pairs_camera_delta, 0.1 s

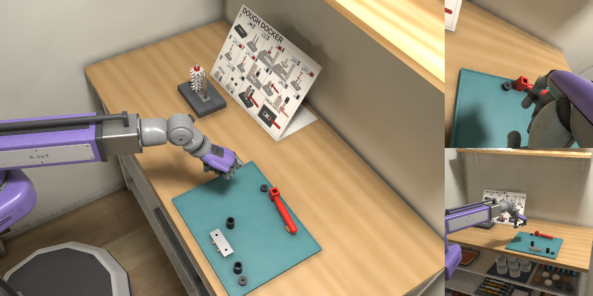R 0 72 1298, -1 63 78, 100 4 -2, 17, tips 17 22 104, 17 73 105, 7 36 86, -8 32 78, -18 32 70. Base. Camera 1172, 0 -63 -78

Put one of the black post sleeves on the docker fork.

position x=+8 y=+37 z=-23 rotation rx=+0.0 ry=+2.6 rz=+2.5 grip=-1 thumb thumb_x=+0 thumb_y=-1 thumb_z=+0 index index_x=+0 index_y=+0 index_z=+0 middle middle_x=+0 middle_y=+0 middle_z=+0 ring ring_x=+0 ring_y=+0 ring_z=+0 little little_x=+0 little_y=+0 little_z=+0
